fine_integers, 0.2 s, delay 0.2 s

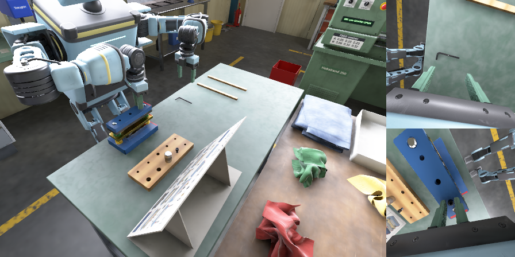R 371 -60 146, -1 -1 -100, -97 24 0, 19. L 373 252 152, 0 0 -100, 100 5 0, 70. Base. Camera 975 -494 660, -44 60 -67, 78 62 4
37063,-6029,14630,19263,-24678,48,1868,37259,25167,15169,-21665,-22741,8,6996,0,0,0

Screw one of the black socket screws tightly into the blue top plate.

37057,-6021,14614,16536,-26576,24,0,37257,25170,15152,-21663,-22740,10,6996,-2,-1,-1
